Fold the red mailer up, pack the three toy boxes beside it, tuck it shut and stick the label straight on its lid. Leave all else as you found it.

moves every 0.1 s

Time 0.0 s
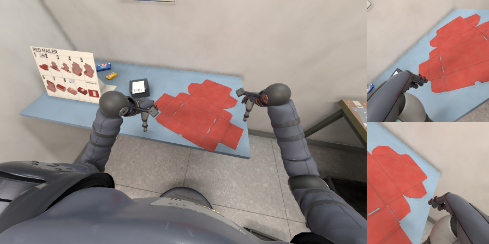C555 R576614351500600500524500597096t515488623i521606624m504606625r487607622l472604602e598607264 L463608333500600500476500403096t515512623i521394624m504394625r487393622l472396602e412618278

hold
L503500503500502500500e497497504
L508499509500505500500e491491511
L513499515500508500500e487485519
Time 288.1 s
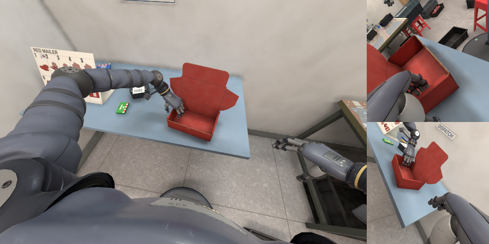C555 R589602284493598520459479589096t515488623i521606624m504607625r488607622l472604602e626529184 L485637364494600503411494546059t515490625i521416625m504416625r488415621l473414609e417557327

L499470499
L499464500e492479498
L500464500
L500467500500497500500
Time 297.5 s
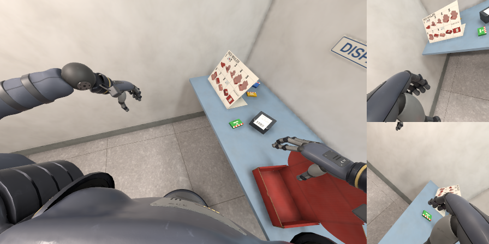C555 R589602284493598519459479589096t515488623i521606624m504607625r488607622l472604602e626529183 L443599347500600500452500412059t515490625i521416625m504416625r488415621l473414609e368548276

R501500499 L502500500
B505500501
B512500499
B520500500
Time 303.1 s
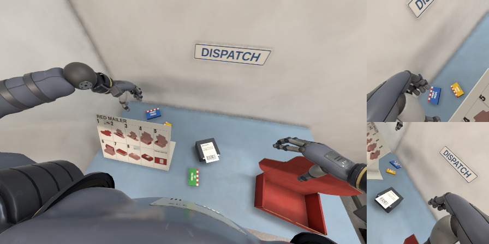C555 R590602284493598520460479589096t515488623i521606624m504607625r488607622l472604602e626529187 L444599347499600500451500413059t515490625i521416625m504416625r488415621l473414609e366548272

B500499420
B500499423
B500499425
B500499429
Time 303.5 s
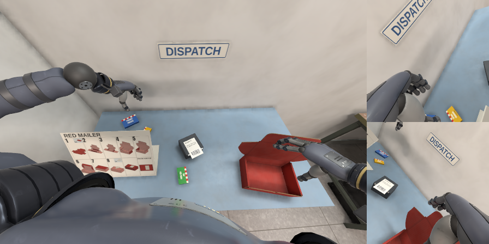C555 R590602284493598520460479589096t515488623i521606624m504607625r488607622l472604602e626529187 L444599347499600500451500413059t515490625i521416625m504416625r488415621l473414609e367548273

B500499433
B500499438
B499499442
R499500500 B499499447
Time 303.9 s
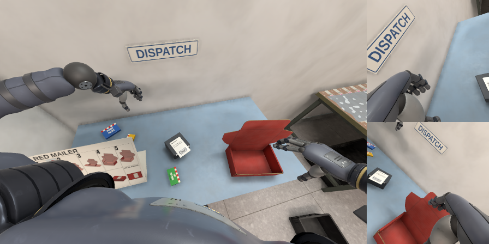C555 R590602284493598520460479589096t515488623i521606624m504607625r488607622l472604602e626529186 L444599347499600500451500413059t515490625i521416625m504416625r488415621l473414609e367548274

L499499499 B500499452
B500499458
L499500500 B500499465
B500499471
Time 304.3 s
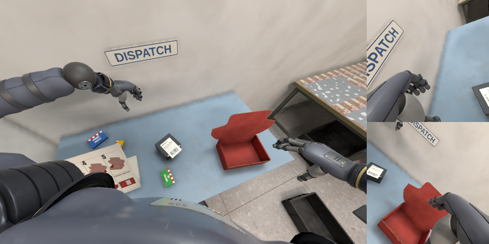C555 R589602284493598520460479589096t515488623i521606624m504607625r488607622l472604602e626529185 L443599347499600500451500413059t515490625i521416625m504416625r488415621l473414609e367548275

B500499477
L499500500500499500500 B499499483
R499499501500499500500 L499500499 B499499489
L499500499
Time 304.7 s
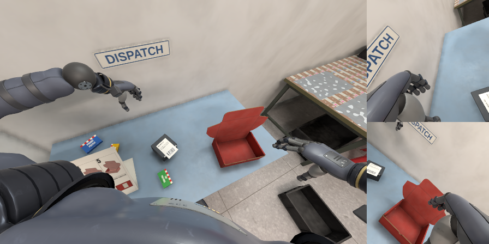C555 R589602284492598520459479589096t515488623i521606624m504607625r488607622l472604602e626529184 L443599347499600500452500412059t515490625i521416625m504416625r488415621l473414609e368548276

hold
hold
B501500500
B510500500
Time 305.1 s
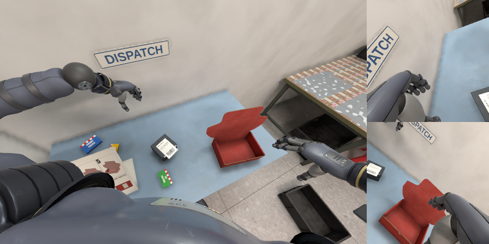C555 R589602284493598520459479589096t515488623i521606624m504607625r488607622l472604602e626529184 L443599347499600500452500412059t515490625i521416625m504416625r488415621l473414609e368548276

B525500500
B538500504
B544501508
B540501508
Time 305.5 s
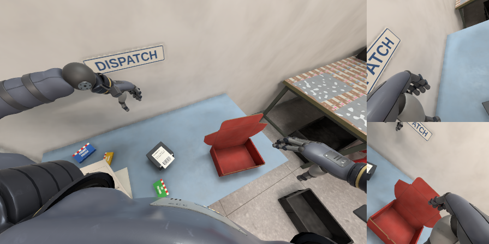C555 R589602284492598520459479589096t515488623i521606624m504607625r488607622l472604602e624529181 L443599347499600500452500412059t515490625i521416625m504416625r488415621l473414609e367548273

B528501506
hold
hold
hold
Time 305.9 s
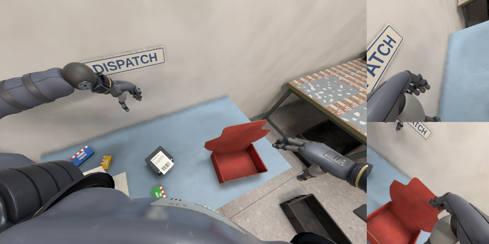C555 R589602284493598519459479589096t515488623i521606624m504607625r488607622l472604602e626529184 L443599347499600500452500412059t515490625i521416625m504416625r488415621l473414609e368548276

hold
hold
hold
hold
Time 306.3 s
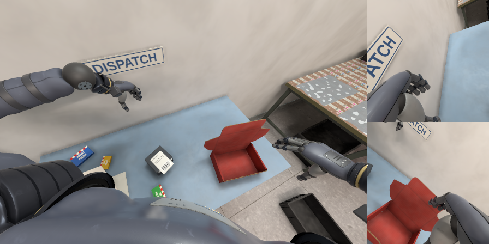C555 R589602284492598519459479589096t515488623i521606624m504607625r488607622l472604602e625529183 L443599346499600500452499412059t515490625i521416625m504416625r488415621l473414609e368548274

hold
hold
hold
L492501498500497500500t500506500i500494500m500494500r500495500l500495500 B500500500
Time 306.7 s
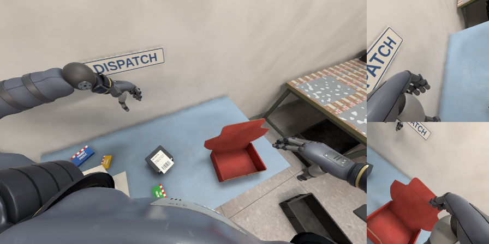C555 R589602284493598520459479589096t515488623i521606624m504607625r488607622l472604602e626529185 L443598347499600500452500412060t515490625i521416625m504416625r488415621l473413609e368548277

L482503496500493500500t500514500i500486500m500486500r500487500l500489497
L471504491500490500500t500521499i500482500m500479500r500482500l499484494
L463504487500487500500
L458505485500485500500i500493499r500492500l499493496
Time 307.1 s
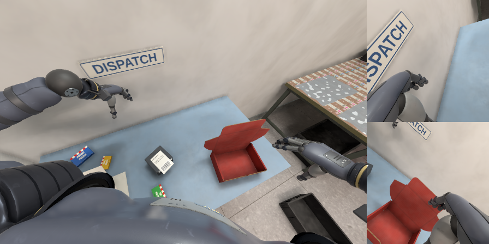C555 R589602284493598520459479589096t515488623i521606624m504607625r488607622l472604602e626529184 L430600342500600500468500405096t515511623i521397625m504395625r488397622l472397603e365554264

L457507485500484500500i500496499r500495500l500497498e498524457
L457509487500483500500
L458511487499483500500
L459513486499484501500e505515464
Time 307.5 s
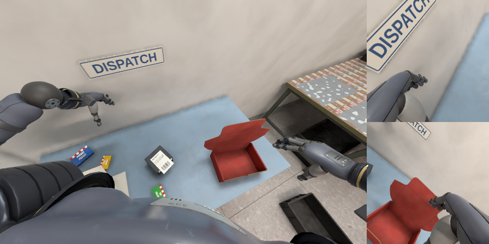C555 R589601284493598520459479589096t515488623i521606624m504607625r488607622l472604602e625529184 L411604336500600500492500400096t515512623i521394624m504394625r488393622l473398604e366563246

L459515486500484501500
L461516487500483500500
L462517489500483500500e508510474
L463517490500483501500
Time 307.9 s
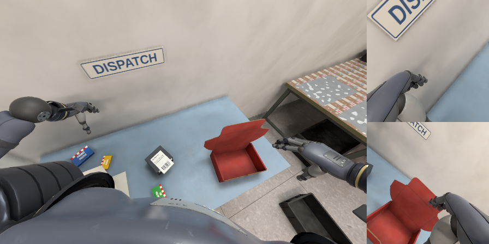C555 R589602284493598520459479589096t515488623i521606624m504607625r488607622l472604602e626529184 L394612331500600500517500401096t515512623i521394624m504394625r488393622l473398604e369569233

L463518491500483500500
L463519490500484500500e507509483
L463519489500484500500
L464520490500484501500
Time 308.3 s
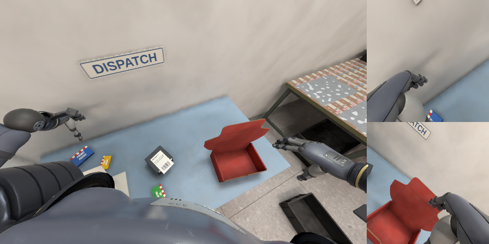C555 R589602284493598520459479589096t515488623i521606624m504607625r488607622l472604602e626529184 L379619326500600500540500408096t515512623i521394624m504394625r488393622l473398603e372572225

L465520491500485501500e506508491
L467521492500487500500
L468523491500488500500
L468526491500489501500e505510495
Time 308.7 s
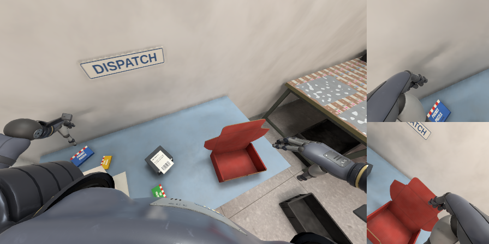C555 R589602284493598520459479589096t515488623i521606624m504607625r488607622l472604602e626529184 L364629323500600500557500418096t515512623i521394624m504394625r488393622l473398603e374575222

L468528491500489500500
L469530492500489500500
L469531493500489501500e505513503
L470534495500488501500
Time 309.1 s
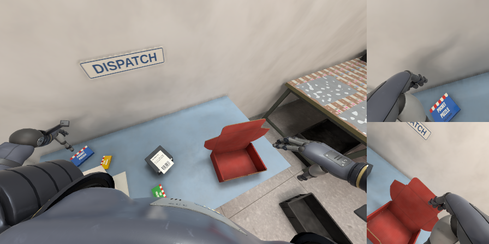C555 R589602284493598520459479589096t515488623i521606624m504607625r488607622l472604602e626529184 L351642319500600500570500428096t515512623i521394624m504394625r488393622l473397603e376580222

L472536497500488500500
L474535497500490500500
L477531497500491501500e505517510
L482525497500492501500
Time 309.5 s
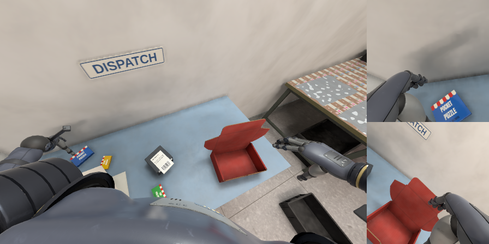C555 R589602284493598520459479589096t515488623i521606624m504607625r488607622l472604602e626529184 L340656318500600499580500440096t515512623i521394624m504394625r488393622l472397603e378586227

L487518497500494501500
L493510498
L498503499501499500500
hold
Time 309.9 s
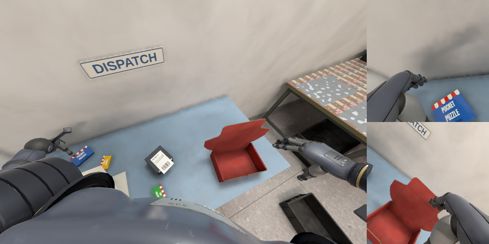C555 R589602284493598520459479589096t515488623i521606624m504607625r488607622l472604602e626529184 L338660317500600500582500443096t515512623i521394624m504394625r488393622l472397603e378589228

L500499499500500500500
hold
Le492486503
L500500501e483471507
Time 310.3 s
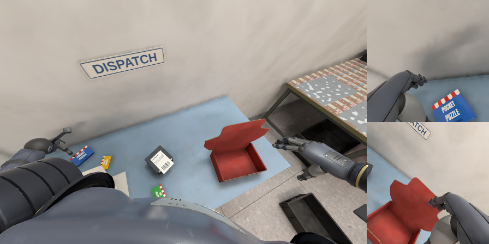C555 R589602284493598520459479589096t515488623i521606624m504607625r488607622l472604602e626529184 L337660317500600500582500443096t515512623i521394624m504394625r488393622l472397603e377587229

Le480465510
Le482466512
Le485466515
Le487467517
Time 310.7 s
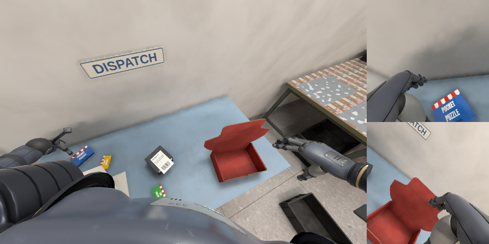C555 R589602284493598520459479589096t515488623i521606624m504607625r488607622l472604602e626529184 L338660317500600500582500443096t515512623i521394624m504394625r488393622l472397603e370573234

Le489469519
Le491472520
Le492473521
Le494476521
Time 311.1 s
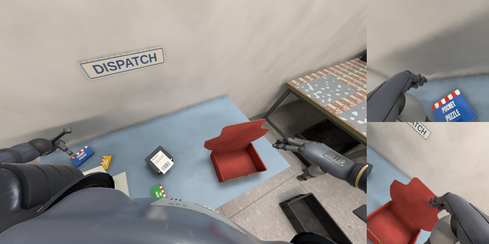C555 R589602284493598520459479589096t515488623i521606624m504607625r488607622l472604602e626529184 L337660317500600500582500443096t515512623i521394624m504394625r488393622l472397603e365559242

Le496479520
Le497480521
Le498483519
Le499486518
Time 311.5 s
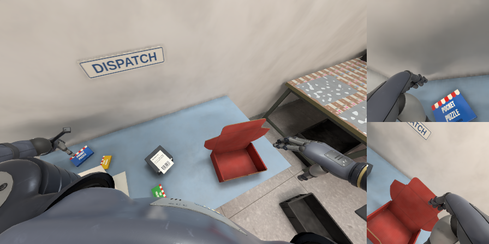C555 R589601284493598520459479589096t515488623i521606624m504607625r488607622l472604602e625529184 L337659317500600500582500443096t515512623i521394624m504394625r488393622l472397603e364551250

Le500487516
Re501496501 Le501489515
Le501491514
Re500503499 Le501492513
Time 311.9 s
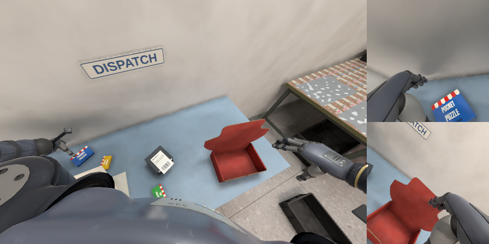C555 R589603284493598520459479589096t515488623i521606624m504607625r488607622l472604602e626529184 L338661317500600500582500443096t515512623i521394624m504394625r488393622l472397603e364548257

Le502493512
Le502495510
Le502495509
Le502495510
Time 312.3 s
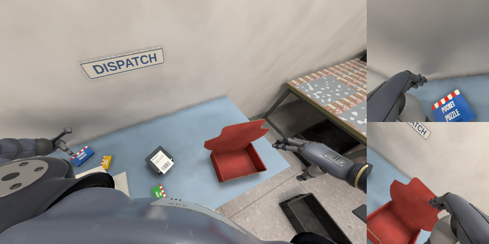C555 R589602284493598520459479589096t515488623i521606624m504607625r488607622l472604602e626530184 L337661317500600500582500443096t515512623i521394624m504394625r488393622l472397603e365545262

Le502495509
L500500500
hold
hold
hold
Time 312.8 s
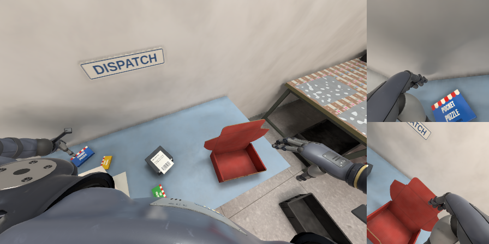C555 R589603284493598520459479589096t515488623i521606624m504607625r488607622l472604602e626530184 L338661317500600500582500443096t515512623i521394624m504394625r488393622l472397603e365544264

hold
hold
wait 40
L502509499
L503519498
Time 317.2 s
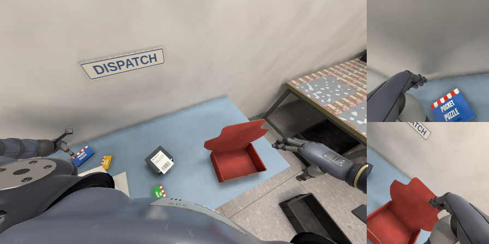C555 R589603284493598520459479589096t515488623i521606624m504607625r488607622l472604602e626530184 L338664317500600500582500443096t515512623i521394624m504394625r488393622l472397603e365545265

L504524498
L504524499
L504523499
L504521499
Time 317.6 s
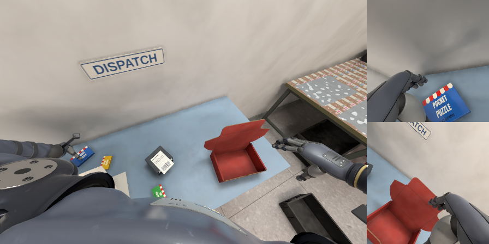C555 R589603284493598520459479589096t515488623i521606624m504607625r488607622l472604602e626530184 L340674316500600500582500443096t515512623i521394624m504394625r488393622l472397603e367552271

L503513498
hold
hold
hold
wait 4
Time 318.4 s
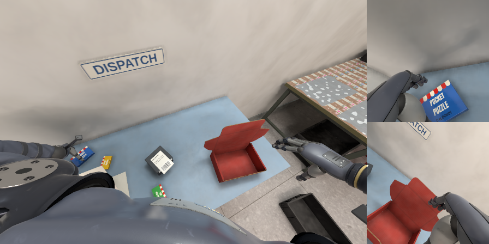C555 R589603284493598520459479589096t515488623i521606624m504607625r488607622l472604602e626530184 L340676316500600500582500443096t515512623i521394624m504394625r488393622l472397603e367554273

hold
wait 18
L500508501
L500516502
L501519502e504518508
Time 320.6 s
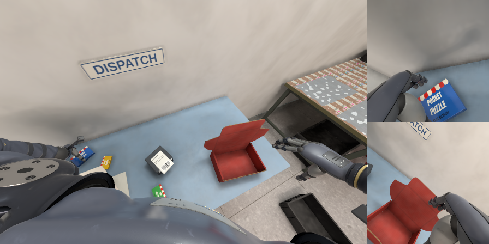C555 R589603284493598520459479589096t515488623i521606624m504607625r488607622l472604602e626530184 L340680317500600500582500443096t515512623i521394624m504394625r488393622l472397603e368557275

L500517502
L500511501
hold
hold
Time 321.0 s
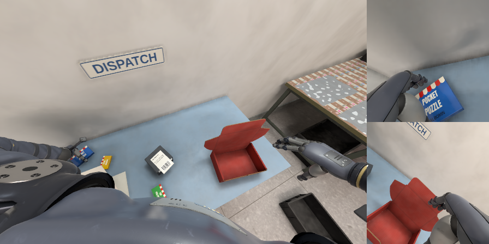C555 R589602284493598520459479589096t515488623i521606624m504607625r488607622l472604602e626529184 L340683317500600500582500443096t515512623i521394624m504394625r488393622l472397603e369561277

hold
hold
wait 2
L500501500
L500503499
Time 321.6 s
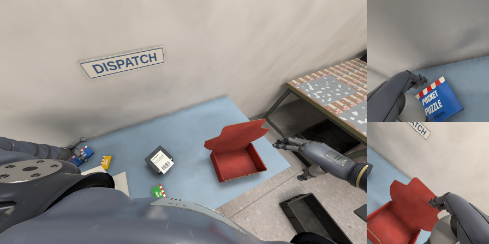C555 R589602284493598520459479589096t515488623i521606624m504607625r488607622l472604602e626529184 L340683317500600500582500443096t515512623i521394624m504394625r488393622l472397603e369561277

L500504499
L500505499
hold
L499502500
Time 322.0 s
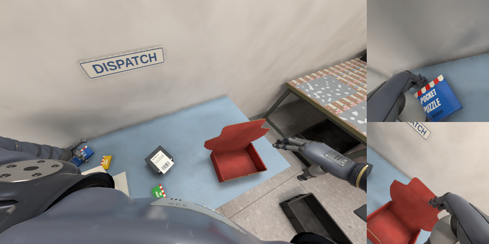C555 R589602284493598520459479589096t515488623i521606624m504607625r488607622l472604602e626529184 L340685317500600500582500443096t515512623i521394624m504394625r488393622l472397603e370562278

L499500500
hold
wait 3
Lt500491501i500504501m500504500r500504500l500504502
Lt500490501i500505501m500505500r500505500
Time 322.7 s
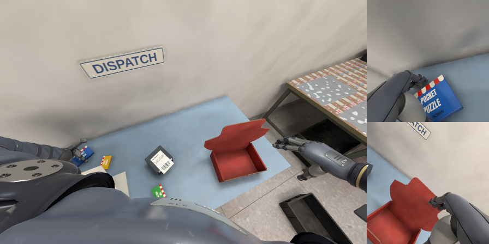C555 R589602284493598520459479589096t515488623i521606624m504607625r488607622l472604602e626529184 L340685317500600500582500443096t515507624i521397625m504396625r488395622l473400604e370562278

Lt500491501i500505501m500505500l500504502
Lt500493500i500506500m500505500r500504500l500505502
Lt500494500i500505500m500505500r500505500l499505502
Lt500494500i500505500m500505500l499505502
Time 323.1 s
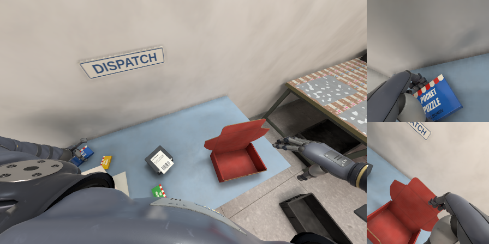C555 R589602284493598520459479589096t515488623i521606624m504607625r488607622l472604602e626529184 L340685317500600500582500443080t515498624i521404625m504402625r488401622l473410609e370562278

Lt500493500i500505500m500505500r500505500l499506501
Lt500497500i500501500m500505500r500505500l499504500
Lt500497500m499500500r500506500l500499499
Lt500489501i500504501m500501500r500505500l499492498
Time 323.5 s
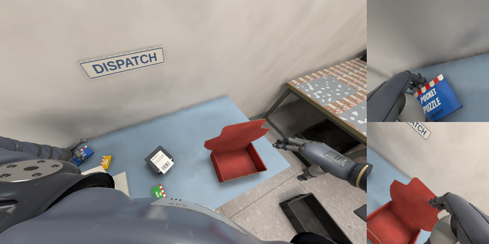C555 R589602284493598520459479589096t515488623i521606624m504607625r488607622l472604602e626529184 L340685317500600500582500443078t515497624i521405625m504405625r488406622l473416611e370562278

Lt500480500i500509501m500503500r500501500
Lt500475499i500512501m500506500r500502500
hold
L500498500t500478498
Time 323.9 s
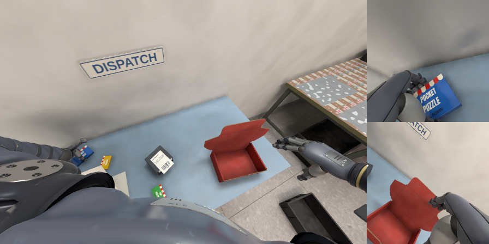C555 R589602284493598520459479589096t515488623i521606624m504607625r488607622l472604602e626529184 L340685317500600500582500443074t515494625i521405625m504405625r487405621l472409609e370562278

L500490500r500504500
L500479500
L501467500
L503459501
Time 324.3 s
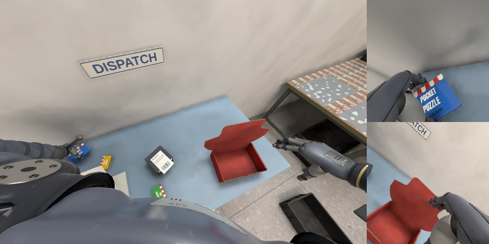C555 R589602284493598520459479589096t515488623i521606624m504607625r488607622l472604602e626529183 L340674317500600500582500443074t515494624i521405625m504405625r487405621l472409609e368555273

L503460501
L504465501
L508473502500506499500
L514479504500511500500
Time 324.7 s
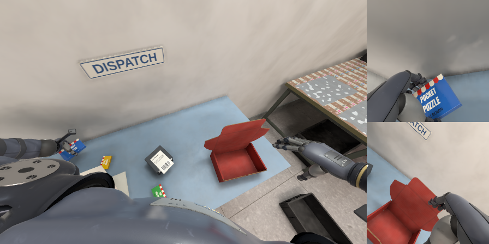C555 R589602284493598520459479589096t515488623i521606624m504607625r488607622l472604602e626529184 L343661318500600500579500438074t515494624i521405625m504405625r487405621l472409609e365543265

L524483506500514500500
L534485509500515499500
L543486512500515499500
L549487513500515500500
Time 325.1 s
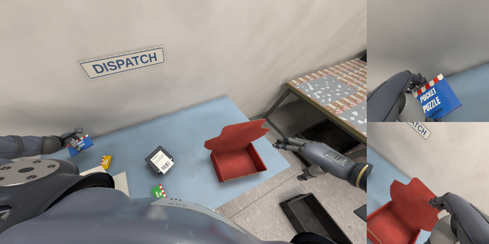C555 R589602284493598520459479589096t515488623i521606624m504607625r488607622l472604602e626529184 L358654322500600500564500423074t515494624i521405625m504405625r487405621l472409609e365539261

L553490513500515500500
L554493511500515500500t499479498m501506500r501505501
L552496509500515499500
L550498508500515499500
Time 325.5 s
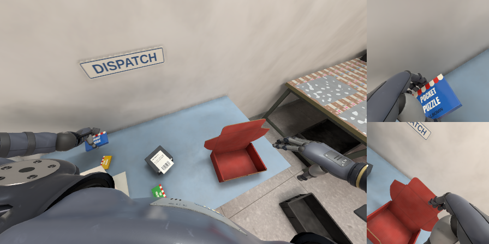C555 R589602284493598520459479589096t515488623i521606624m504607625r488607622l472604602e626529184 L381651326500600500545500411074t515494624i521405625m504405625r488405622l472409609e365539262

L547499507500515500500r500504500
L546499506500515500500
L544500504500515499500
L544500504500516499500
